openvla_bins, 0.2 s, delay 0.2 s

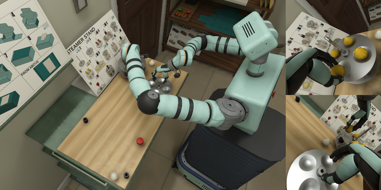R 91 -80 1128, -7 68 73, -91 -34 24, 42, tips 12 12 104, 20 67 105, 6 66 105. L -83 -162 1128, -1 59 80, 42 73 -54, 27, tips 13 -20 104, 20 -60 105, 5 -59 105. Base. Camera 1795, 1 -59 -81

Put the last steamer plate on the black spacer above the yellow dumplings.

128 128 128 128 128 128 133 128 128 128 128 128 128 128 128 128 128 127 129 128 128 128 38 128 128 128 128 128 128 128 128 128 128 128 128
